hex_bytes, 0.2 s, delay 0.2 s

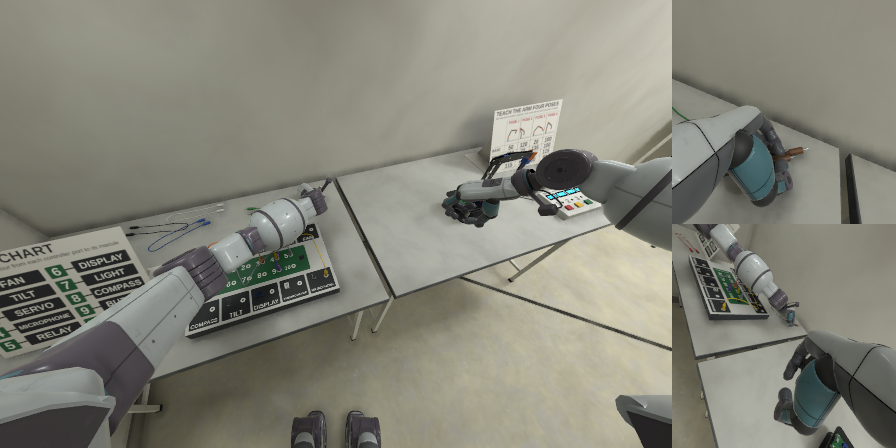R 371 510 430, 1 100 0, -82 0 58, 5, tips 24 40 133, 27 77 136, 9 54 93. L -87 740 780, 36 75 56, 83 0 -55, 0, tips 25 -48 132, 27 -76 134, 8 -54 92. Base. Head 0 51. Camera 740, 0 78 63, 100 0 0

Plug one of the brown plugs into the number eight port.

800800800800800800F508008008008008008008008008008437FE7B4800800800FFC80080080080280F7F58008027DE800800800800800
